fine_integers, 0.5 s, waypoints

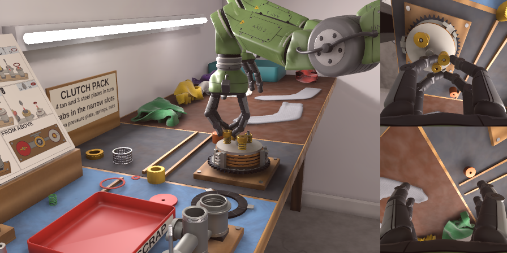R 416 -337 141, 0 0 -100, 63 78 0, 126, tips 18 -74 147, 18 74 146, -18 74 146, -18 -74 147. L 402 -79 99, 0 0 -100, 100 6 0, 17, tips 19 16 146, 18 -17 146, -18 -6 142, -18 6 142. Base. Camera 247 833 391, 25 -92 -29, -96 -26 -1
41553,-33657,14092,10468,29612,15,12610,1796,-7449,14688,1842,7419,14634,-1842,7378,14644,-1842,-7399,14671,40249,-7894,9939,-21506,-22866,-29,1732,1857,1643,14640,1842,-1689,14629,-1842,-567,14214,-1842,552,14233,0,0,0

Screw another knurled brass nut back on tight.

41555,-33600,14145,10313,29629,-15,12610,1803,-7439,14692,1842,7411,14640,-1842,7313,14700,-1842,-7380,14690,40914,-7743,9937,-16517,-26672,-29,2407,1865,2020,14658,1842,-2090,14634,-1842,-964,14233,-1842,906,14257,-44,-6,-1
